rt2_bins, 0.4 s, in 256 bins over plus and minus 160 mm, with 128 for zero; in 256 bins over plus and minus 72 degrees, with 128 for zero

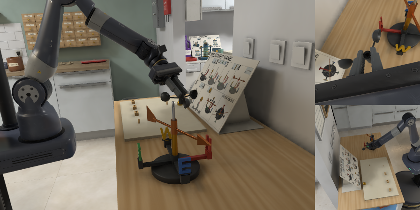R 525 -258 182, 23 -75 -62, -96 -28 -1, 16. Base. Camera 133 -980 399, 37 88 -30, 91 -40 -5

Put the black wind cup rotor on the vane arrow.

0 104 58 164 127 128 128 255 128 128 128
